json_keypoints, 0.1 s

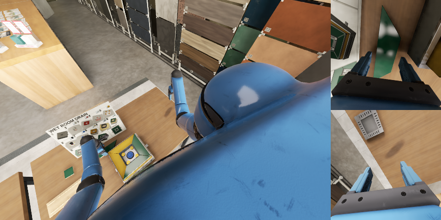R 487 -501 220, 0 0 -100, 28 96 0, 74. L 562 180 35, 0 0 -100, -100 4 0, 72. Base. Camera 83 -46 942, 41 -36 -84, -66 -75 0
{"right": {"points": [487.3, -501.4, 339.7, 473.8, -546.1, 219.6, 499.6, -455.8, 219.8]}, "left": {"points": [562.1, 180.0, 154.6, 516.0, 182.1, 34.6, 608.1, 178.9, 34.6]}, "base": [0.0, 0.0, 0.000]}

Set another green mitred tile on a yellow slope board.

{"left": {"points": [561.6, 179.0, 140.8, 515.8, 181.1, 20.7, 607.8, 177.8, 20.8]}}
